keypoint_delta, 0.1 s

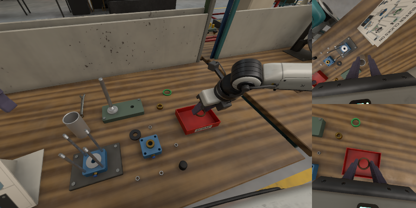R 191 427 351, -11 93 34, 96 0 29, 46. L -360 220 198, 0 100 0, -98 0 18, 30. Base. Camera 495, 0 74 67, 100 0 0

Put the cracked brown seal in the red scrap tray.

R500507500520500506480500494 L500500500 B500500500
